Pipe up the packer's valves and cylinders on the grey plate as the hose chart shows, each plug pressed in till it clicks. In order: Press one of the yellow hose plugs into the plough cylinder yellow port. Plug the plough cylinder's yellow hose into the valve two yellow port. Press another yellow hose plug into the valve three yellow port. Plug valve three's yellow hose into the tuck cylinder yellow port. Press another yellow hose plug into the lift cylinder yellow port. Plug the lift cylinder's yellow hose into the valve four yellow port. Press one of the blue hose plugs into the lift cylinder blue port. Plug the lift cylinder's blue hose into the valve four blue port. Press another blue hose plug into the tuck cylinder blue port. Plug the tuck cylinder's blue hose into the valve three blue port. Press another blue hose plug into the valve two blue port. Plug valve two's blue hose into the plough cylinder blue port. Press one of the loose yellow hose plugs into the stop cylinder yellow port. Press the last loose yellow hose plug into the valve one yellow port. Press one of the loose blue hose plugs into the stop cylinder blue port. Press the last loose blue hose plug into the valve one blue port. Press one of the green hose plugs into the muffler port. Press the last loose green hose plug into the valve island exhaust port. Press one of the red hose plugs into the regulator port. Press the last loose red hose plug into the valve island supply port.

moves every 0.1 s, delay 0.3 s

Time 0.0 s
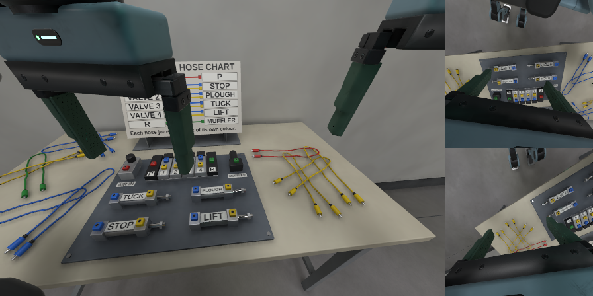C536 R548523290500600500402500521110e608504257 L475529287500600500402500521110e409511301 E512536

hold
R500498500 L500498500
R500491499e499492498 L500492499e500493499
R500483499e499484497 L500484499e500485498
R499477499501500500500e498478497 L500477499501500500500e500479496
R499475499e497477497 L500475499e500477496
R500476499e497477497 L500476500e500477496
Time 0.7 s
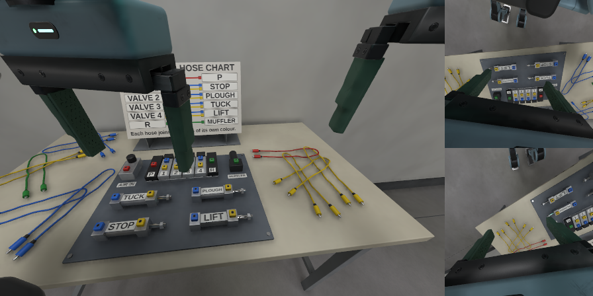C537 R548522290500600500402500521110e607505257 L475528287500600500402500521110e409511301 E512537

R500477500e498478497 L500477500e499478496
R500479500e498479497 L500479500e499479496
R500480500e498480497 L500480500e498480496
R500480500e498480497 L500480500e499480496
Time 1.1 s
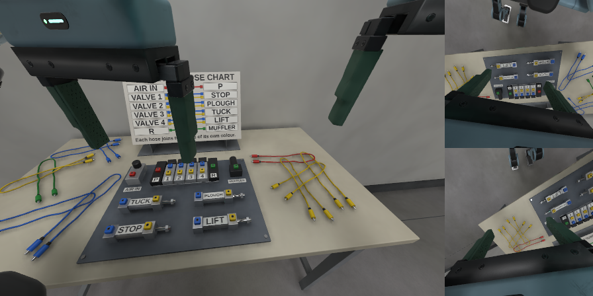C536 R549520292500600501402500521110e607504258 L476527289500600501402500521110e410511302 E512536

R500480500e498480497 L500480500e499480496
R500482500e499481497 L500481500e499481496
R500484501e499482497 L500483501e498483497
R501488502e500484497 L500488501e497485497
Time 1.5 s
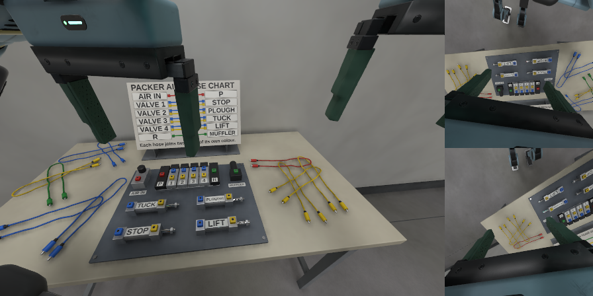C536 R549520295500600501402500521110e607504260 L476527292500600501402500521110e410511303 E512536

R501496502499500500500e501491499 L500496502499500500500e497492499
hold
R500501501 L500501501
hold
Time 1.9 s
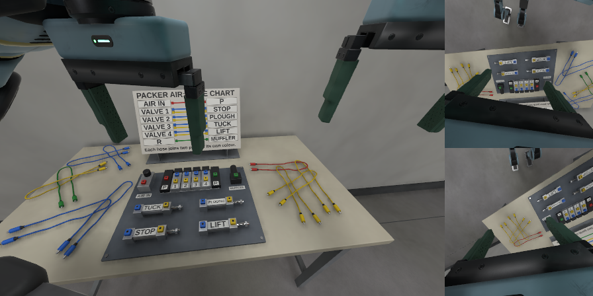C536 R550524300500600500402500521110e607506262 L477530297500600501402500521110e410513306 E512536

hold
hold
B502500506
B507500520
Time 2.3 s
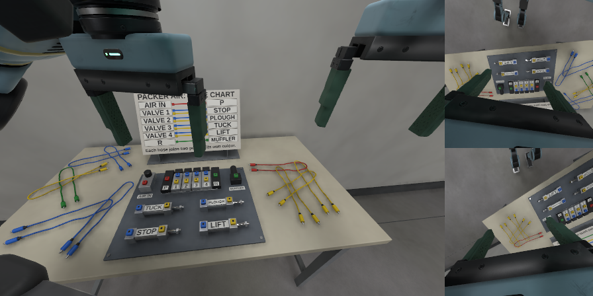C536 R551525300500600500402500521110e607507263 L477532297500600500402500521110e410514306 E512536

R500500501 B513500538
B518500552
B521500561
B521500564
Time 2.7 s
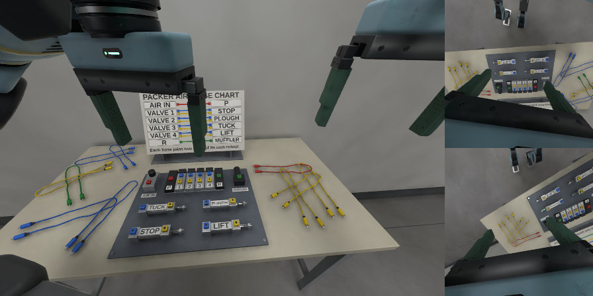C536 R551525300500600500402500521110e608507261 L477532297500600500402500521110e411514307 E512536

B520500561
B517500551
B513500538
B507500521
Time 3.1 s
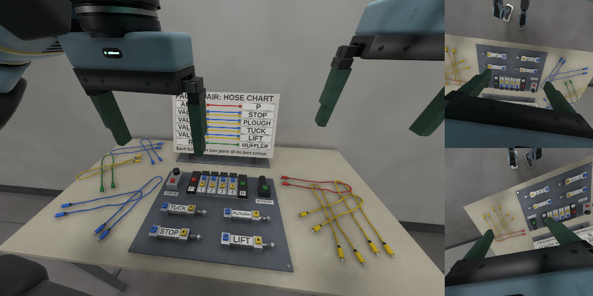C537 R551525300500600499402500521110e608506259 L477532297500600500402500521110e412514307 E512536

hold
hold
hold
hold
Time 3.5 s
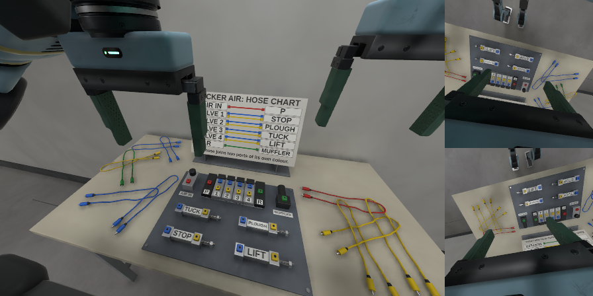C537 R551525300500600499402500521110e607506262 L477532297500600500402500521110e410514306 E512536

hold
hold
hold
hold
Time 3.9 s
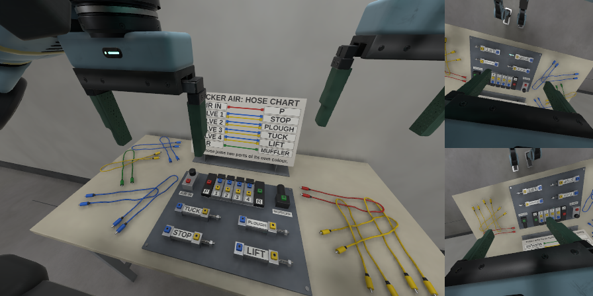C536 R551525300500600500402500521110e607506263 L477532297500600500402500521110e410514306 E512536

E496508
E486527
E475547
E471554
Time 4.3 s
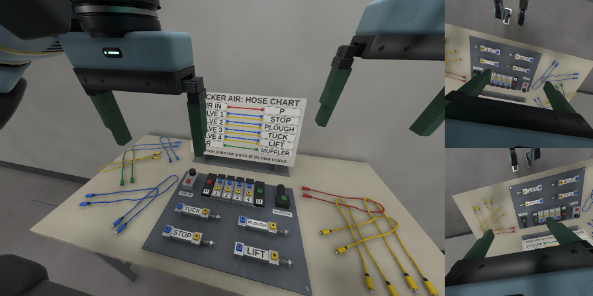C537 R551525300500600500402500521110e607506263 L477532297500600500402500521110e410514306 E512537

E478541
hold
hold
hold
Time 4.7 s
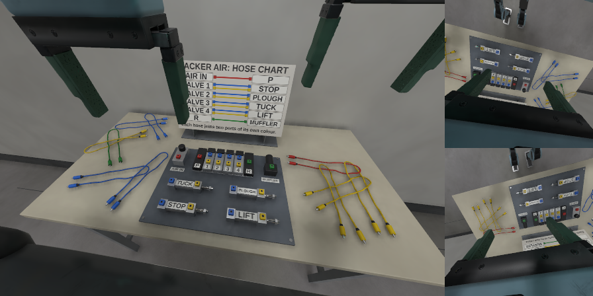C547 R544522307500600500401500511110e604503275 L471529297500600500401500511110e403510299 E507547

hold
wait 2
L493504504501502499460e489500494
L484508508502503498460e478501488
L475512511504506497460e467505482
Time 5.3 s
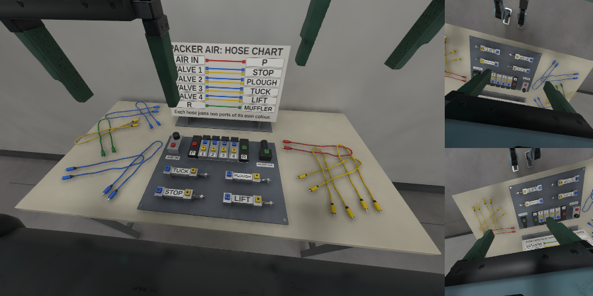C550 R542521308500600500400500509110e603502278 L469528297500600500400500509110e402510297 E505550

L469515515505509496460e460511478
L465518518506511494460e458520476
L463518519508513493464
L464517518509514493500
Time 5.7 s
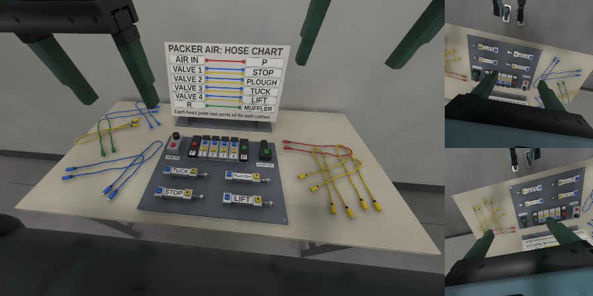C550 R542521308500600500400500509110e603502278 L463531300503600503401502514075e393510292 E505550

L467515517509514494500
L469515516508514494500
L470515516508514493500
L471514516509514493500
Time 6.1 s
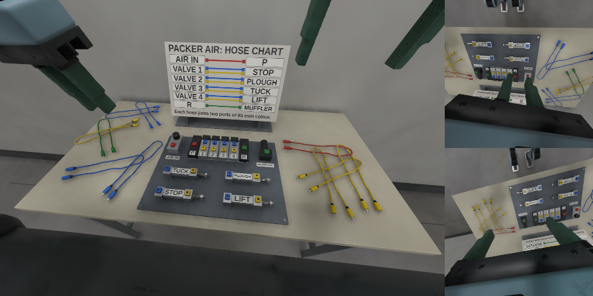C550 R542521308500600500400500509110e603502278 L447539307514598513406509533025e375522281 E505550

L472513515509514493500
L473512515508514493500
L473513514508514493500
L472513514509514493500
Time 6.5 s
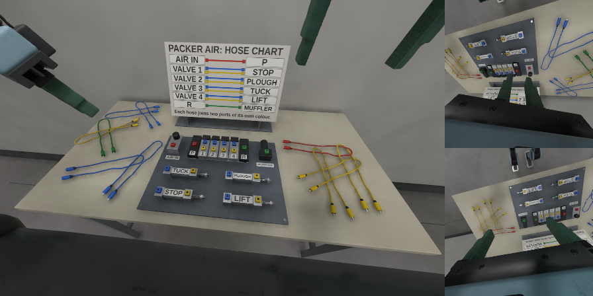C550 R542521308500600500400500509110e603502278 L434545315528594521417513554025e363533267 E505550

L471513513509514493500
L471513513508514493500
L471514514508514494500
L469515515509514493500
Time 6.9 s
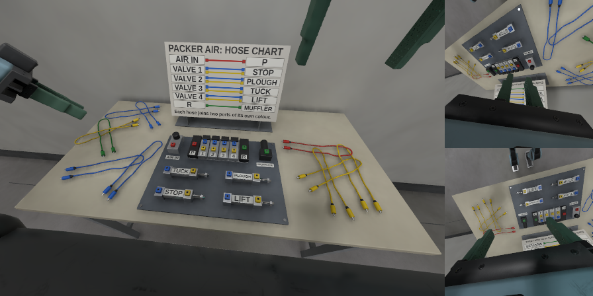C550 R542521308500600500400500509110e603502278 L422551321543587525432513572025e357539253 E505550

L467515515509514493500
L464517516509514493500
L463518516508514494500
L465517515507512495500
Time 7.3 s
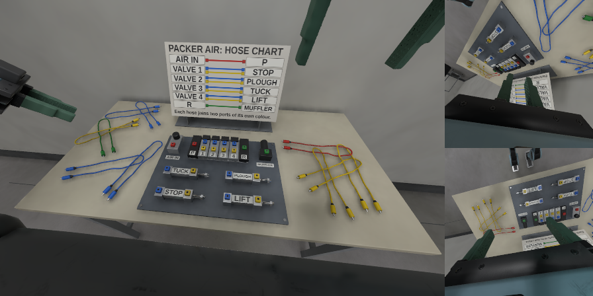C550 R542521308500600500400500509110e603502278 L409557327557578524450510586025e354541245 E505550

L468516514506509496500
L474512512504505498500
L480510509502503499500
L486507506
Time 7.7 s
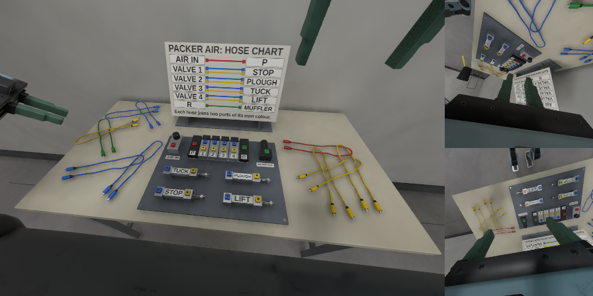C550 R542521308500600500400500509110e603502278 L393564334569569520469503595025e355542247 E505550

L491504505
L495502503
hold
hold
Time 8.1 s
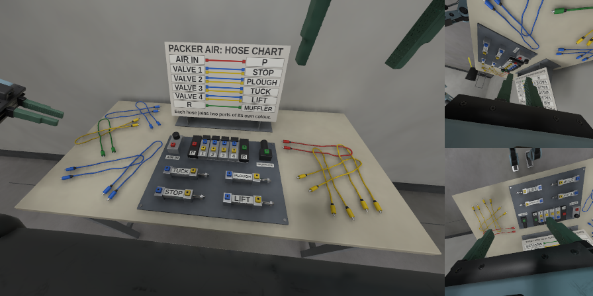C550 R542521308500600500400500509110e603502278 L383569338572567519475500597025e356544252 E505550

hold
hold
R499501500499501501500
R498503499498502502500
R498505499497504503500
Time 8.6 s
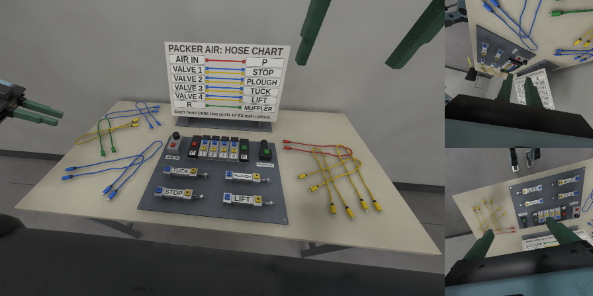C550 R542521308500600500400500509110e603502278 L382570339572567519475500597025e356544253 E505550

R497506498496506505500e504502499
R495508497494507506500e506503498
R493509496492509507500e506505499
R492510496490511509500e507508500
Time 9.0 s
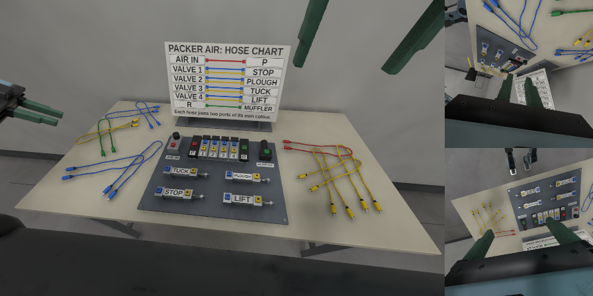C550 R541523308496600496401497513110e603503278 L382570339572567519475500597025e357544253 E505550

R491509496489513510500e509506497
R490509495487515510500e509508498
R489508495485517511500e510510498
R488508496482520512500e511510497
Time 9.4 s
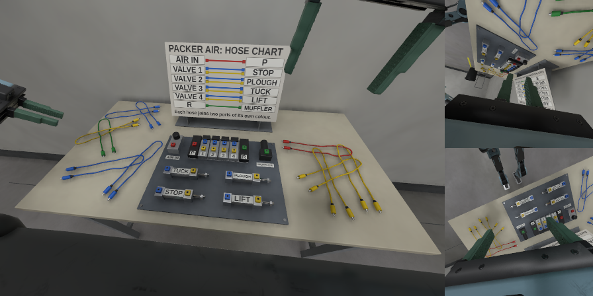C550 R538527306483597485405488529110e606506278 L382570339572567519475500597025e357544253 E505550

R487506497479522512500e512512497
R487503499477524513500e513513496
R487501502474526513500e514513495 Le499498499
R488498506470528512500e514514494
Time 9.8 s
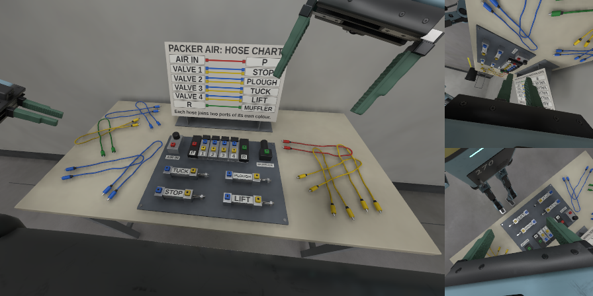C550 R533530304461587470420484558110e610509277 L382570339572567519475500597025e357544253 E505550

R490495510467529512500e514513493
R493495517463531513500e516517492
R497494524460532513500e516517491
R503496531457532512500e515518491
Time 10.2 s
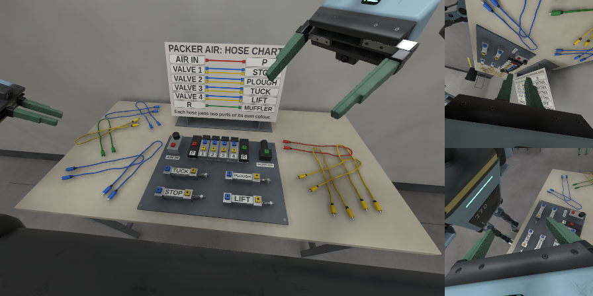C550 R527530306432562460452504588110e616515275 L382569338572567519475500597025e356543253 E505550

R509497539453532513500e515517489
R516503546450532514500e516517489
R525509552447533515500e515516487
R534521555445532516500e516518484
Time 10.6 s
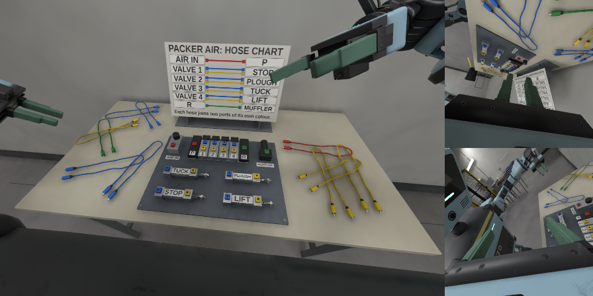C550 R527528317407524473490556582110e623522271 L382570338572567519475500597025e356543253 E505550

R544531557443532519500e516518482
R554544555441533521500e515518482
R563558550440533523500e514516481
R570571540440533526500e514516478
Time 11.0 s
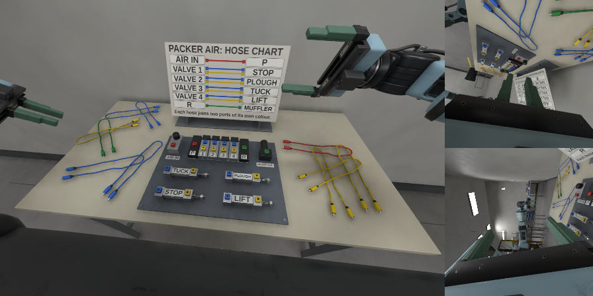C550 R539534341401495516497599516110e629529266 L382570339572567519475500597025e356544253 E505550

R575580529442535528500e512515480
R573579520447536527500
R562561516457533522500 L500500500
R548542515466529517500
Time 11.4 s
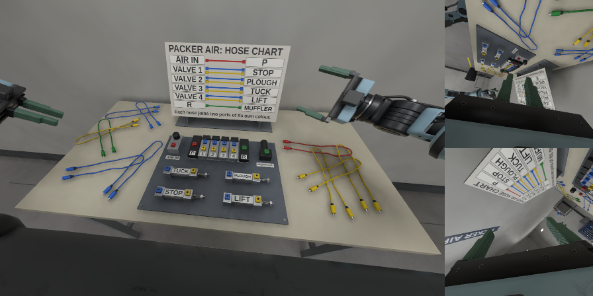C550 R568562361425501566452567444110e635537258 L382570339572567519475500597025e356544253 E505550

R539531513471527514500
R532528507472524514500
R528529499472522515500e499502502
R521528493472520515500e499507502
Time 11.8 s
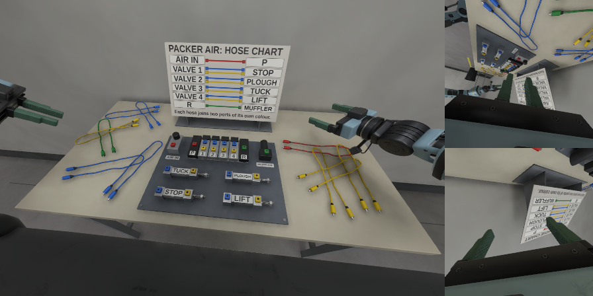C550 R595588369461534586410505458110e638542253 L382570339572567519475500597025e357544253 E505550

R516529486471519515500e499507502
R508526481472517515500e499505502
R502523476472515515500e499505502
R497520472472513516500e499505502
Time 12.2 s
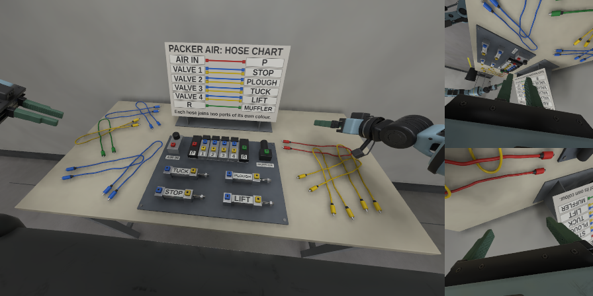C550 R605601366476562574405471493110e637544254 L382570339572567519475500597025e356544253 E505550

R493515470473511516500e499504502
R489511469474509516500e499504502
R485507468474509516500e499505502
R483504468473509516500e498505503
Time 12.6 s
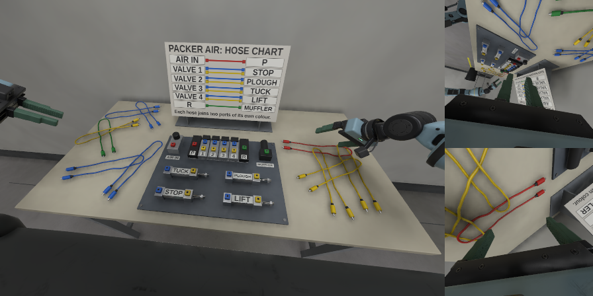C550 R604609354471582549416454528110e637546254 L382570339572567519475500597025e356544253 E505550

R481500468473510516500e498505504
R481497469473510515500e498505503
R482495470474508514500e498505504
R483491472476507512500e498504503
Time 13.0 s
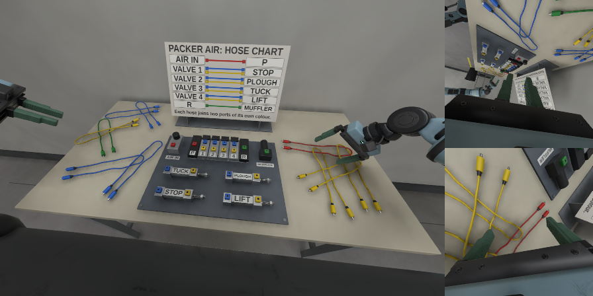C550 R598611342457587523432452555110e637548255 L382570339572567519475500597025e356544253 E505550

R484489474477506511500e498505503
R486488477479504510500e498504504
R488488479480503509500e498505504
R490486481482502507500e498504503
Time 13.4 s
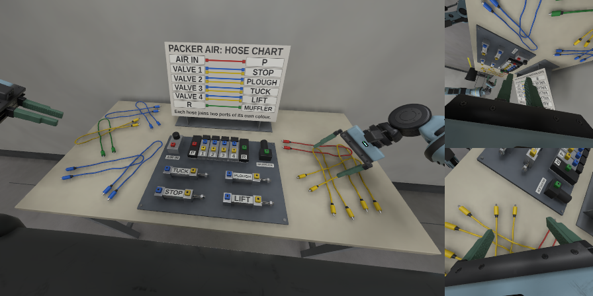C550 R590608329442581497449466579110e636550256 L382570339572567519475500597025e356544253 E505550

R493487483485501506500
R494488486487501506500
R495489488488500505500
R496491490490500504500
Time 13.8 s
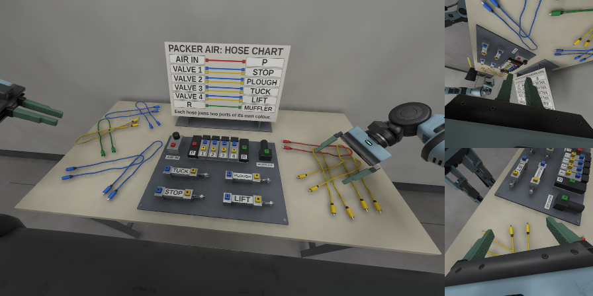C550 R585602319432569477456485588110e636551257 L382569339572567519475500597025e356544253 E505550

R497493493493500503500
R499495495495499502500
R499496497496500502500
R500498498498500501500
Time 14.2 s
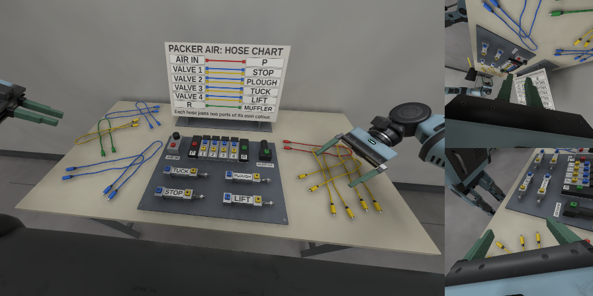C550 R583598314427560467457497590110e635552257 L382570339572567519475500597025e356544253 E505550

R500500499
hold
hold
R500509500500500500460
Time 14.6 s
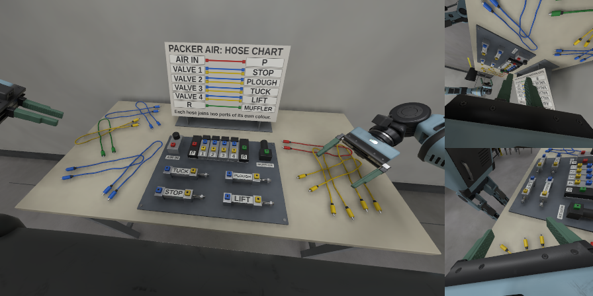C550 R583596313426557464456500590110e635552258 L382570339572567519475500597025e356544253 E505550

R500519500500500500460
R500530500500500500460
R500535500500500500460
R500532500500500500460
R499526500500500500463
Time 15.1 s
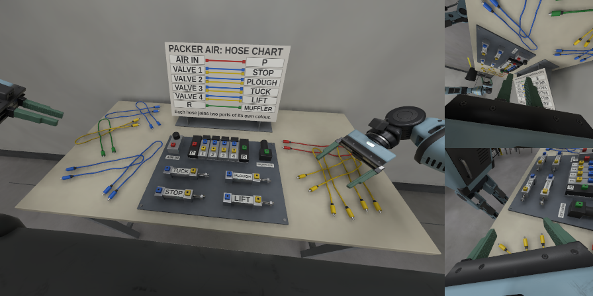C550 R583600313426557464456500590092e635554258 L382570339572567519475500597025e357544253 E505550

R500519500
R501513500
R500506500
hold
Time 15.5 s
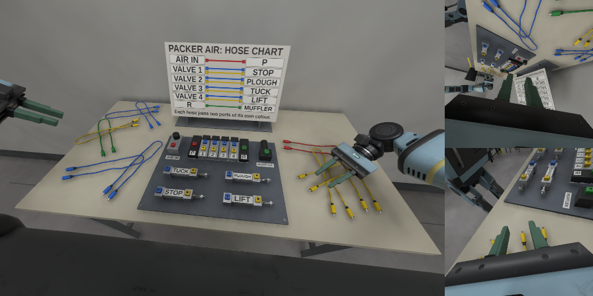C550 R583614313426557464456500590034e632559260 L382570339572567519475500597025e356544253 E505550

hold
hold
R501505501
R500511501
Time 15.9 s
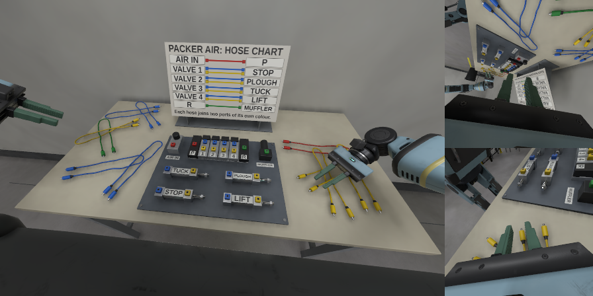C550 R583618313426557464456500590026e632561261 L382570339572567519475500597025e356544253 E505550

R500518500
R500522500
R499519500
R500512500
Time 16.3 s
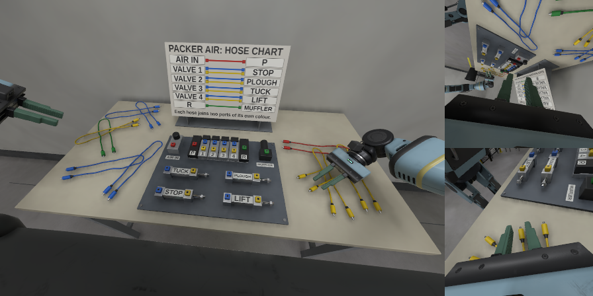C550 R583622313426557464456500590026e631563261 L382570339572567519475500597025e356544253 E505550

R500508500
R500505500
R500502500
hold
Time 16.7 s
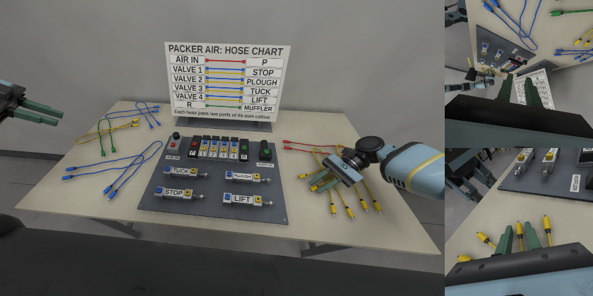C550 R583628313426557464456500590026e629566262 L382570339572567519475500597025e356544253 E505550

R500500500500500499474
hold
hold
hold
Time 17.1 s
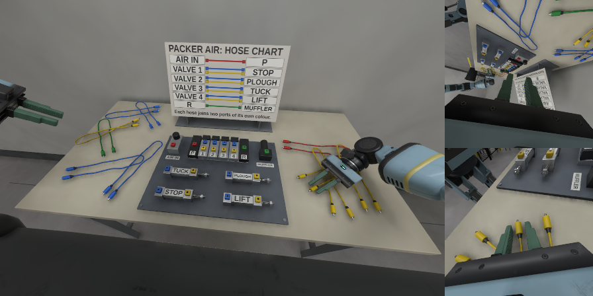C550 R583629313426557464456500590024e629566263 L382570339572567519475500597025e356544253 E505550

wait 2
R500491501
R502481502
R505470505501499499500
R509463508502498497500e505480501
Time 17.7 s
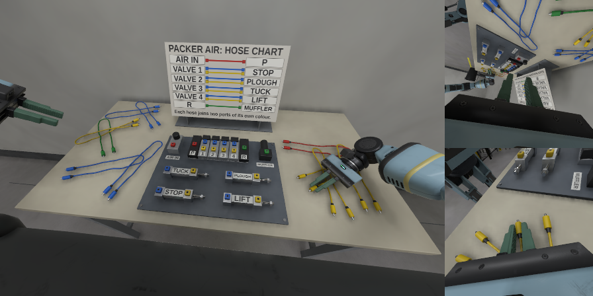C550 R583629313426557464456500590013e629566263 L382570339572567519475500597025e356544253 E505550

R514457511503496494500e503475505
R517454512505494491500
R518453514506492489500
R518455515507491487500
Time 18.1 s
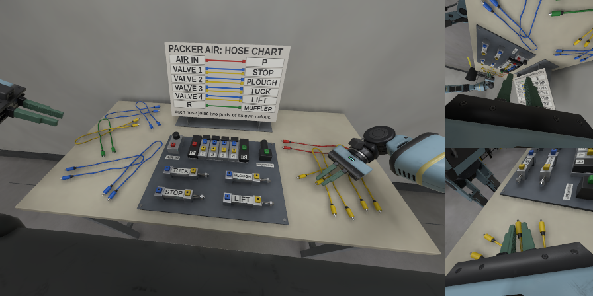C550 R586614316429561464455500589013e631557263 L382570339572567519475500597025e356544253 E505550

R517457515508491487500
R517458515509491487500
R516460514510491487500e495473507
R515461513510490487500
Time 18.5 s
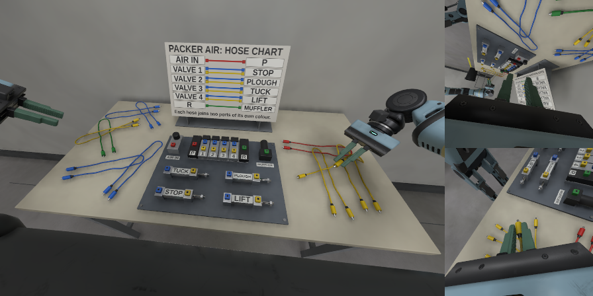C550 R593597322443573463446500584013e631550265 L382570339572567519475500597025e356544253 E505550

R514461511510490487500
R512461510511491488500
R510463509512491489500e497473499
R509463508512491489500e498471495
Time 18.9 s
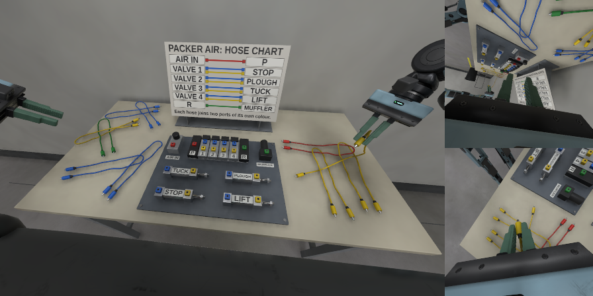C550 R600578328464588468434500575013e628538269 L382569338572567519475500597025e356544253 E505550

R508463507512491489500e497471493
R507464507512491490500e497473494
R507463507513491490500
R506463507513491491500
